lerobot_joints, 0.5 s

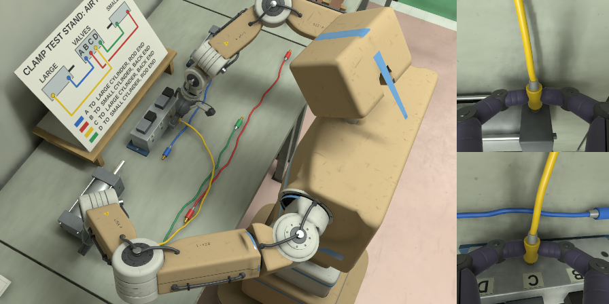R joints 105 -3 -125 75 -45 6 83, 504 -34 31, 30 17 -94, -3 99 17, 9, tips 0 -14 129, 0 11 130. L joints 106 46 -123 87 -54 0 41, 503 386 32, 31 -1 -95, 1 100 -1, 9, tips 0 15 130, 0 -11 130. Torso joints 489. Base. Camera -15 637 1254, 23 -46 -86, -88 -47 1
{"right_j1.pos": 104.8, "right_j2.pos": -3.3, "right_j3.pos": -125.3, "right_j4.pos": 74.7, "right_j5.pos": -45.2, "right_j6.pos": 6.0, "right_j7.pos": 82.9, "right_grip.pos": 7, "right_thumb_x.pos": 0.0, "right_thumb_y.pos": -14.2, "right_thumb_z.pos": 128.7, "right_index_x.pos": 0.0, "right_index_y.pos": 11.0, "right_index_z.pos": 129.7, "left_j1.pos": 105.8, "left_j2.pos": 46.4, "left_j3.pos": -123.0, "left_j4.pos": 87.3, "left_j5.pos": -54.1, "left_j6.pos": -0.4, "left_j7.pos": 40.7, "left_grip.pos": 7, "left_thumb_x.pos": 0.0, "left_thumb_y.pos": 15.0, "left_thumb_z.pos": 129.6, "left_index_x.pos": 0.0, "left_index_y.pos": -10.9, "left_index_z.pos": 130.1, "t1.pos": 489.4, "forward.pos": 0.0, "left.pos": 0.0, "turn_left.pos": 0.0}

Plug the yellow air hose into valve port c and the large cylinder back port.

{"right_j1.pos": 104.6, "right_j2.pos": -3.5, "right_j3.pos": -125.5, "right_j4.pos": 73.4, "right_j5.pos": -45.0, "right_j6.pos": 6.5, "right_j7.pos": 82.3, "right_grip.pos": 0, "right_thumb_x.pos": 0.0, "right_thumb_y.pos": 3.7, "right_thumb_z.pos": 116.5, "right_index_x.pos": 0.0, "right_index_y.pos": -17.9, "right_index_z.pos": 106.6, "left_j1.pos": 105.6, "left_j2.pos": 45.8, "left_j3.pos": -122.9, "left_j4.pos": 86.1, "left_j5.pos": -53.9, "left_j6.pos": 0.0, "left_j7.pos": 40.4, "left_grip.pos": 0, "left_thumb_x.pos": 0.0, "left_thumb_y.pos": -4.4, "left_thumb_z.pos": 116.1, "left_index_x.pos": 0.0, "left_index_y.pos": 17.1, "left_index_z.pos": 105.9, "t1.pos": 489.5, "forward.pos": 0.0, "left.pos": 0.0, "turn_left.pos": 0.0}
